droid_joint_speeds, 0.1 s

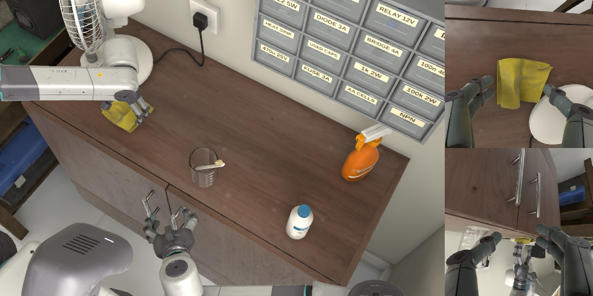R joints 90 25 -123 135 -6 -67 -4, 406 111 826, 57 59 -57, -77 63 -13, 55, tips 0 -37 145, 12 36 146, -12 36 147. L joints 123 61 -121 111 89 -81 -45, 592 380 849, 0 15 -99, 5 99 15, 80, tips 0 49 146, 12 -49 146, -12 -49 147. Torso joints 169. Camera 118 -215 1950, 41 25 -88, 53 -85 1

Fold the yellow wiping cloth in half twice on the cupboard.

[0.00, 0.00, 0.00, 0.00, 0.00, 0.00, 0.00, 0.56, 0.000, 0.000, 0.000, 0.000, 0.000, 0.000, 0.000, 0.000, 0.000, -0.01, 0.02, 0.00, -0.03, -0.01, 0.00, -0.04, 0.43, 0.000, -0.018, 0.000, 0.000, 0.014, 0.000, 0.000, 0.014, 0.000, 0.001]
